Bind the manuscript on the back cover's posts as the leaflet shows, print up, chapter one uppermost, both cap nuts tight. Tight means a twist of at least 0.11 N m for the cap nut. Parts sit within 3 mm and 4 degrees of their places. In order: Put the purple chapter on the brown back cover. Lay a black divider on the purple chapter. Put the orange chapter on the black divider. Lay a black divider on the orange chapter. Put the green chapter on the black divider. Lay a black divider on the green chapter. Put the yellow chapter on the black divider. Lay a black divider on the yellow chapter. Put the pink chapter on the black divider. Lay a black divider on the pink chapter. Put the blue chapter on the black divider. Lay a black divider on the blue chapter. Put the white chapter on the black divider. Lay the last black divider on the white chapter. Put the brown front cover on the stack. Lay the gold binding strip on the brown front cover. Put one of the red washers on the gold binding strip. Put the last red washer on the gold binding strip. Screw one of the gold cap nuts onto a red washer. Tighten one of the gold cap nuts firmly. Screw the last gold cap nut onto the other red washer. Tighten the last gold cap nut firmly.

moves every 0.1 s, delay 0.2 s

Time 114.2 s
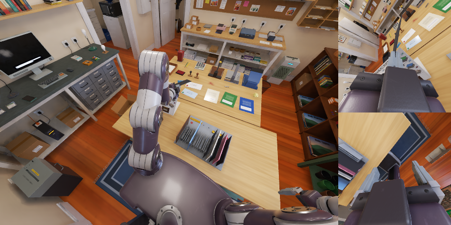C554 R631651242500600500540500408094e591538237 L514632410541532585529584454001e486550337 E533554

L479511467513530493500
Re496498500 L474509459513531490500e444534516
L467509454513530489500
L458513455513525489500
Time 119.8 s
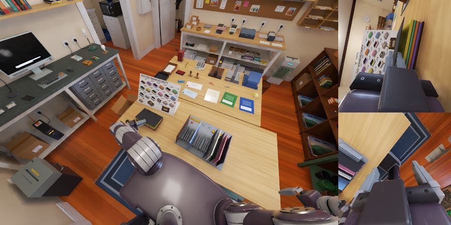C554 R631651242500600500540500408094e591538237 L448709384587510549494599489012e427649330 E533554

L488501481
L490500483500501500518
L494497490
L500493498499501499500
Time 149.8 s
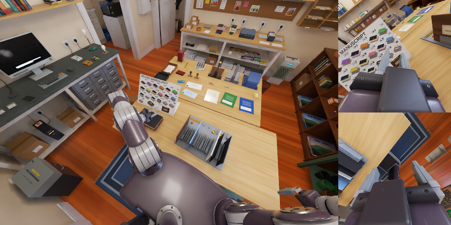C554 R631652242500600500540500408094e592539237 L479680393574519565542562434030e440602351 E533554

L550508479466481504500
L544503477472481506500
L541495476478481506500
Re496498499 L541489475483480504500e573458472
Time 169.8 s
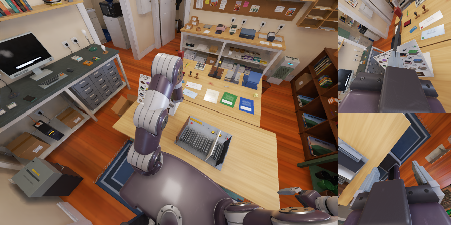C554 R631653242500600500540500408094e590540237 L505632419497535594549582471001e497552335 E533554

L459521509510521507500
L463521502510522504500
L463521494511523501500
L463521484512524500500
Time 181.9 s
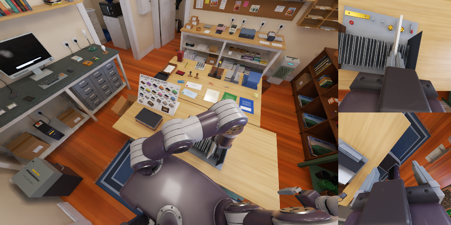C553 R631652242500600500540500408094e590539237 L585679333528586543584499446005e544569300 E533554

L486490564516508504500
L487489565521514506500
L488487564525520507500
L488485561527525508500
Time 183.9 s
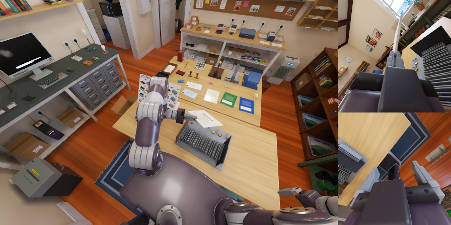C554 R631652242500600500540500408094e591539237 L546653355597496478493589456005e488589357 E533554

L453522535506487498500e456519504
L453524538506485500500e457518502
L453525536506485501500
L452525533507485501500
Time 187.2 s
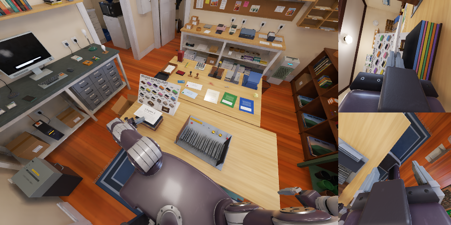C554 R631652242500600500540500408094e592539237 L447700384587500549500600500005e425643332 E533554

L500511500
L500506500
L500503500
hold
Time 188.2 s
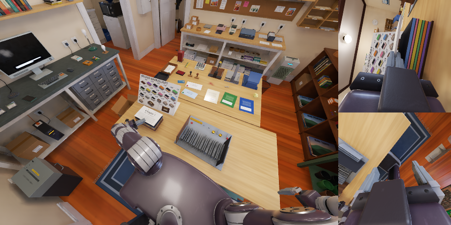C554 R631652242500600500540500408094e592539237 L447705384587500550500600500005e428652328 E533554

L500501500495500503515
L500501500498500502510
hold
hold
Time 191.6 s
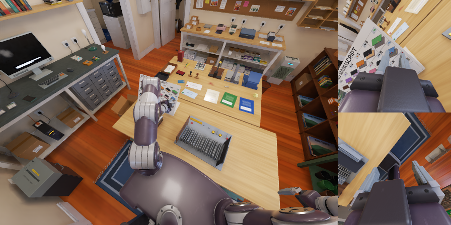C554 R631652242500600500540499408094e591539237 L507680416549538579528578444030e483590359 E533554

L547495467488479498500
L548493463490480495500
L548494459491482492500
L546496457491484491500
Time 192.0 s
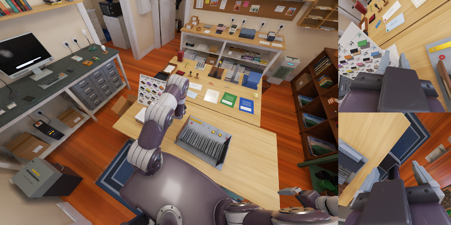C554 R631652242500600500540500408094e590539237 L529679405519558579549565441030e513580347 E533554

L545497454491486490500
L543499452490488489500
L540501450490489489500
L539502447489490489500
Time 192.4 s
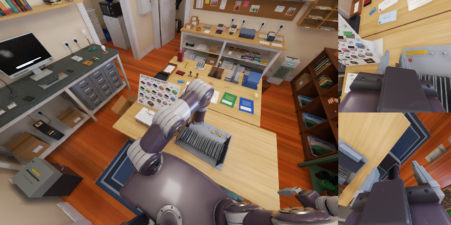C554 R631652242500600500540500408094e590539237 L550677386508566574570549449030e531574329 E533554

L536503444489491489500
L534503443489492489500
L532502442488493490500
L529502441488495491500
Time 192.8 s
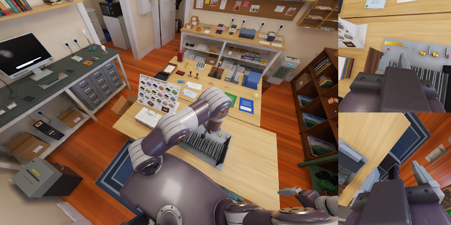C553 R631652242500600500540500408094e590539237 L567677364509575565584529455030e540571313 E533554

L527501439490498492500
L526500439491501493500
L524498438492504495500
L520497439493506496500
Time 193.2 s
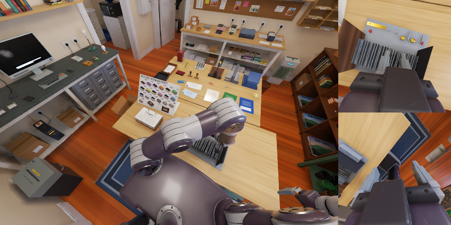C553 R631652242500600500540500408094e590539237 L580677342514582555590513458030e543568299 E533554

L514498447495507497500
L510498458497508498500
L505500473499506499500
L501501485499503499500
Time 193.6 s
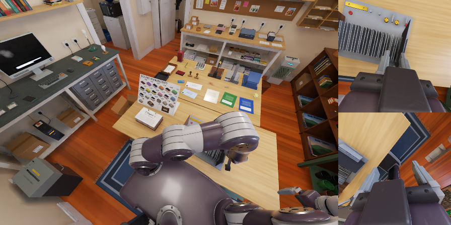C553 R631652243500600500540500408094e590539238 L591676314524586545587502451030e544566286 E533554

hold
L499501499
L499502500
hold
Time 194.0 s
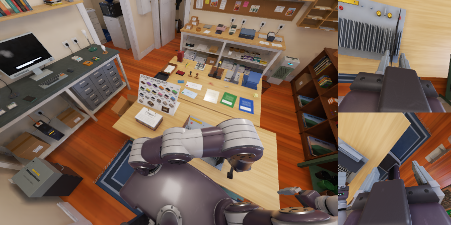C553 R631652243500600500540500408094e590539238 L592675306527586542584500446030e544566281 E533554

hold
hold
L497501500
hold
L497501500
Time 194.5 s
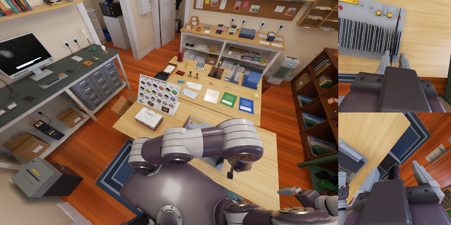C553 R631652243500600500540500408094e590539238 L593675306527587542584500446030e544566281 E533554

hold
hold
L509517516500501500482
L518533531
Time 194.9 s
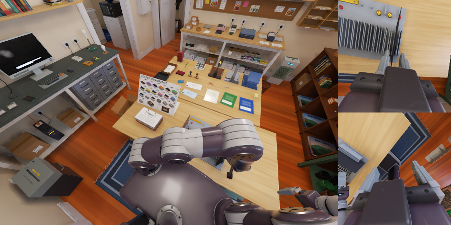C553 R631652242500600500540500408094e590539237 L592675305527587542584500446030e544566281 E533554

L520538533500500500500
L517533527
L510521516
L503510506500501499488
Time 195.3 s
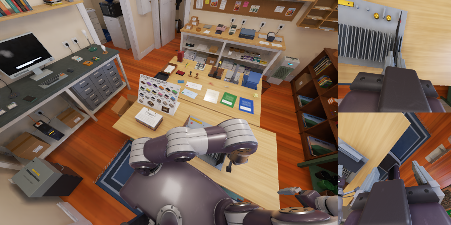C553 R631652242500600500540500408094e590539237 L598687316526587542584501446012e550577288 E533554

hold
hold
hold
hold
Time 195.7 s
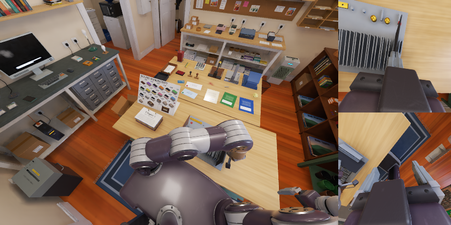C553 R631652242500600500540500408094e590539237 L601692320527587542584500446001e552583291 E533554

L499489500
L499474502501499500500
L496465511501498499500
L492464524502497500500
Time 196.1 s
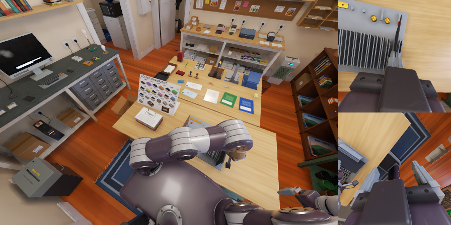C553 R631652242500600500540500408094e590539237 L601690320527587542584500445001e551581291 E533554

L485475544506497503500
L480489558511499505500
L479493564516504507500
L481489565519509508500
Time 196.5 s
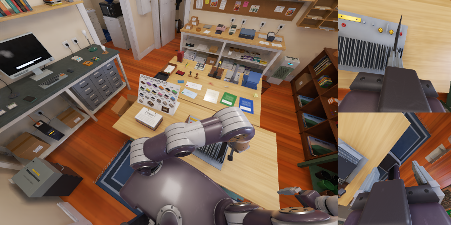C553 R630652243500600500540500408094e590539238 L600677328526586544585501448001e546571297 E533554

L483484564522512509500
L484481563524515510500
L484478563526518511500
L486476561527520511500
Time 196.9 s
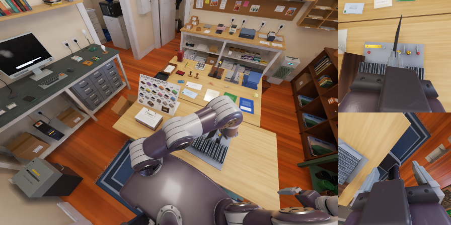C554 R631652242500600500540500408094e590539237 L591672355522576562579523443001e543572307 E533554

L488476554527524511500
L491477546527527510500
L493481532525528508500
L495486518523530506500
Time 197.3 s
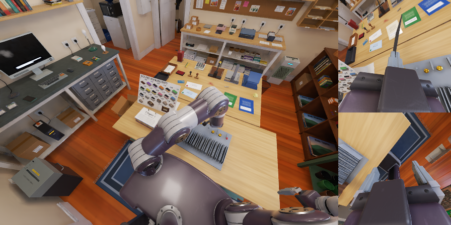C553 R631652242500600500540500408094e590539237 L584661385534550580550563440001e537573321 E533554

L496490504520531504500
Re496498500 L495493493516533501500e474503532
L492496480513534499500
L487499469511535496500
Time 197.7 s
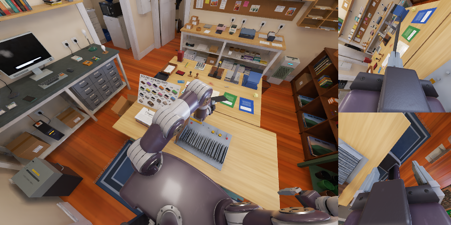C554 R631652242500600500540500408094e590539237 L582655394564528571517585451001e528576334 E533554

L481499460508535493500
L474497453505536491500
L465494448502536490500
L458493447501535489500
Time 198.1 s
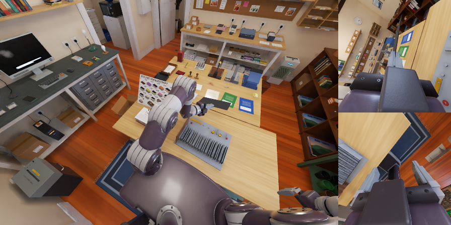C554 R631653242500600500540500408094e590540237 L578654382593516534498593462001e515580346 E533554

L451493450499534488500
L446493458498530488500
L442497474498522490500
L440503492499512492500
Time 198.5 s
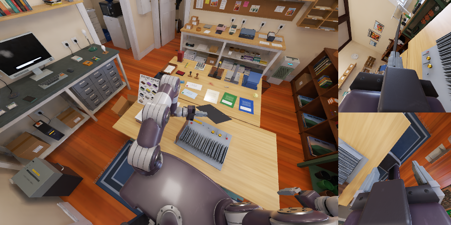C554 R631653242500600500540500408094e590540237 L561651360599500484494594466001e499585355 E533554

L443511514500501495500
L449518532502491497500
L452521539504485499500
L452522538505484500500
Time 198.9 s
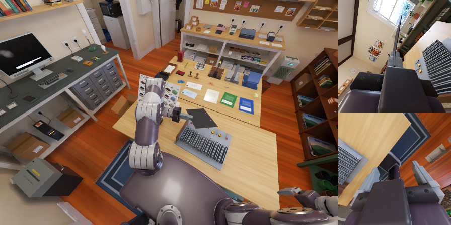C554 R631653242500600500540500408094e591540237 L536652356594490467498594466001e481593360 E533554

L450523536505484501500
L448523533505484501500
L446523529506484502500
L445524526506484502500
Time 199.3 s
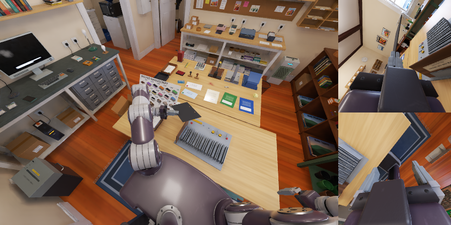C554 R631653242500600500540500408094e591540237 L514661373599491489506596473001e461603360 E533554

L443526522506484503500
L442526517506484503500
L441527512506483504500
L441529507506484504500
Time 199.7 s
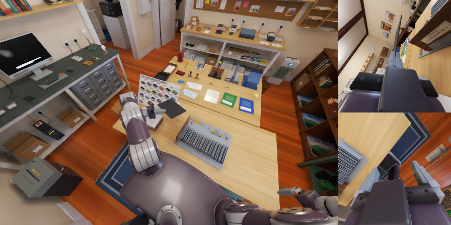C554 R631653242500600500540500408094e591540237 L490672384599494511508598483001e444614354 E533554

Re497499500 L442530502506484504500e468525476
L444532498506484505500
L454529496505487505500
L465524495504490504500
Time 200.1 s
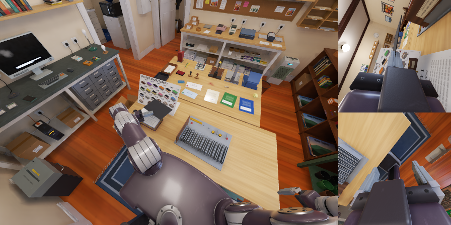C554 R631652242500600500540500408094e591540237 L464683387594497534506600494001e429626344 E533554

L479517495502493502500
L490510497501496501500
L496505499
hold
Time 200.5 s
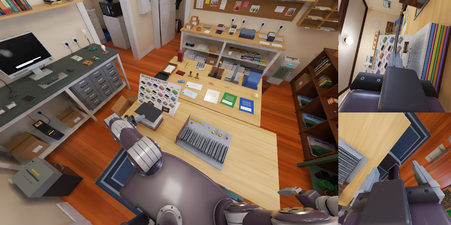C554 R631652242500600500540500408094e591539237 L448693385588499547501600500001e423636335 E533554

hold
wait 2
L501501500
L502501499
hold
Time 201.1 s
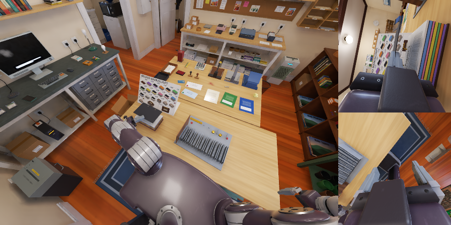C554 R631652242500600500540500408094e591539237 L447694385587500549500600500001e423637334 E533554

hold
L500501500
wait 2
L499500499
hold
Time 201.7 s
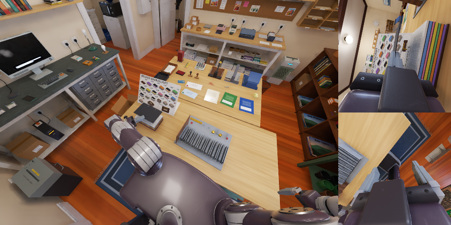C554 R631652242500600500540500408094e591539237 L447694385587500549500600500001e423637334 E533554

hold
hold
L501513498500499500500
L501525497500498500500
L501524498
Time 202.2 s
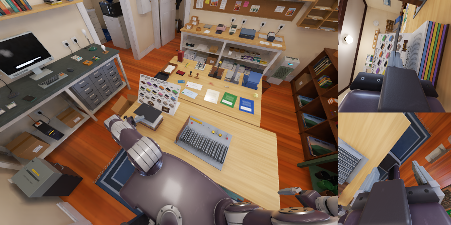C554 R631652242500600500540500408094e591539237 L447694385587500549500600500001e423637334 E533554

L500518499
L500514499
L500511500
L500507500
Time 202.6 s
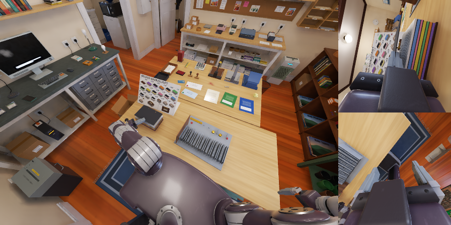C554 R631652242500600500540500408094e591539237 L447703384587500550501600500001e426649330 E533554

L500504500
L500502500
hold
L500501500500500501500
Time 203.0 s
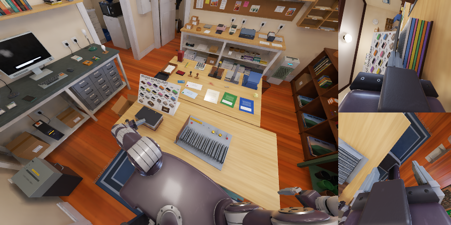C554 R631652242500600500540500408094e591539237 L447705384586500550501600500001e428653328 E533554

L500500501496500503500
L500499501493500505500
L500499500493501505500
L500500500495501503514
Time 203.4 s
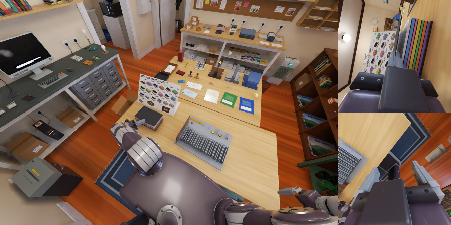C554 R631652242500600500540500408094e591539237 L447705384586502551499600497001e427649330 E533554

L500500500497500501511
hold
hold
hold
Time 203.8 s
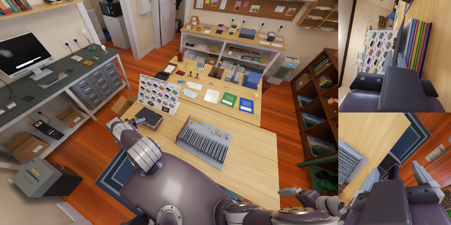C554 R631652242500600500540500408094e591539237 L447705384586510550494599490015e424642332 E533554

hold
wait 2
L495501491
L489501483
L488500481
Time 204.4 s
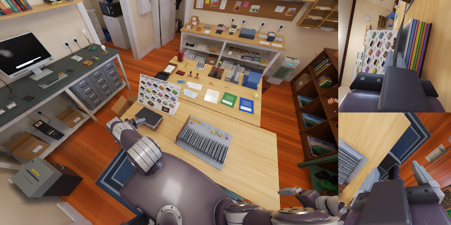C554 R631652242500600500540500408094e591539237 L447705384586510550494599489012e424642332 E533554

L490499483500501500518
L495498490
L501494498499500499500
L509483501496500496500
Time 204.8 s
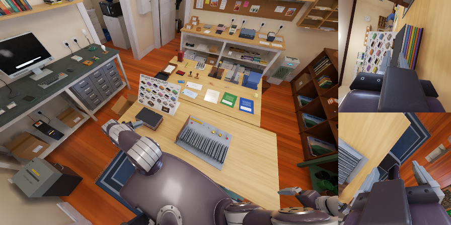C553 R631652242500600500540500408094e591539237 L442704376586510550494599489030e420640328 E533554

L518472504493501492500
L530465511488499489500
L540463517482496487500
L547469522475491486500
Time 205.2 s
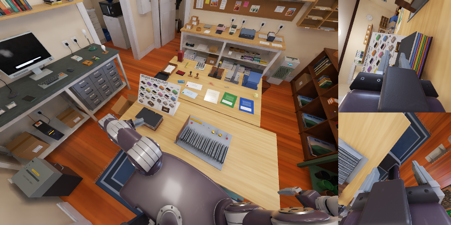C554 R631652242500600500540500408094e591539237 L448695378587507549503598481030e419632331 E533554

L551477524469486485500
L552487517465484487500
L551496508463484489500
L549504499461484492500
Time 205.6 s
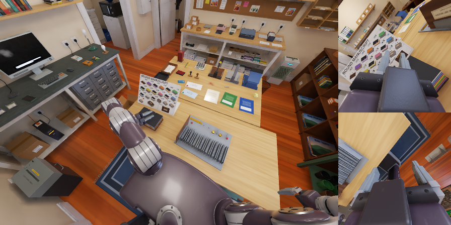C554 R631652242500600500540500408094e591539237 L469682388579511560529580448030e428612343 E533554

L546510491461484496500
L542512486462482499500
Re496498499 L538510483464480502500e565458513
L534504482468479505500
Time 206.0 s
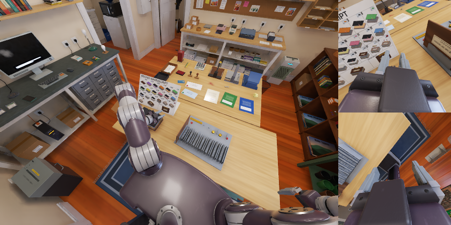C554 R631652242500600500540500408094e591539237 L489684387565541564553537423030e447596353 E533554

L532497481472477507500
L530489474477476506500
L529484466482477505500
L528481457486484505500
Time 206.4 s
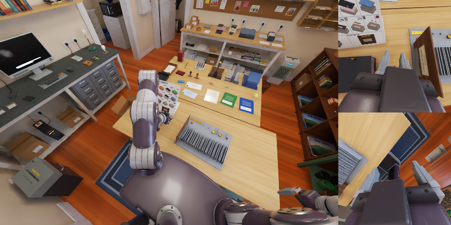C554 R631652242500600500540499408094e591540237 L504685379540573556577506436030e478579355 E533554

Re498498500 L528481452490492504500e543462450
Re499498500 L525485457494501502500e527471452
Re499498500 L520490465496506501500e513480463
L512496478497506501500e505487477
